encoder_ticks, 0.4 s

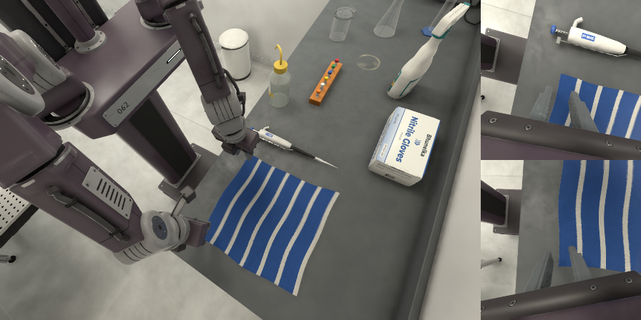R joints 17 58 94 20 38 39, 431 -245 63, -7 25 -97, 96 28 0, 30. L joints -32 59 88 -10 38 -48, 424 -6 69, -1 14 -99, 100 3 0, 31. Torso joints 835. Camera 642 -250 661, -32 33 -89, 85 52 -11
2245,2710,3119,2281,2479,2492,30,1685,2720,3046,1929,2481,1506,31,835

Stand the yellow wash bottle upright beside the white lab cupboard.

2245,2710,3119,2281,2479,2491,30,1806,2565,3232,1941,2425,1404,47,835
